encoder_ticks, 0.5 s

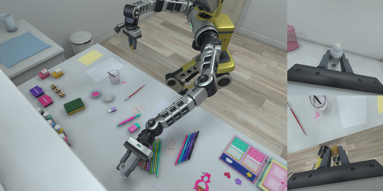R joints 106 -16 -82 44 -81 103 -159, 470 113 165, 0 0 -100, 64 -77 0, 24. L joints 96 74 -123 49 8 -22 -72, 507 810 88, 62 75 -23, 77 -63 0, 32. Torso joints 209. Camera 430 1083 837, -1 -65 -76, -100 3 -1
3257,1868,1111,2544,1123,3226,243,24,3140,2893,654,2607,2137,1800,1225,32,209

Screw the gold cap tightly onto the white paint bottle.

3258,1869,1111,2546,1123,3225,244,18,3205,3035,698,2932,2065,1720,1147,24,209
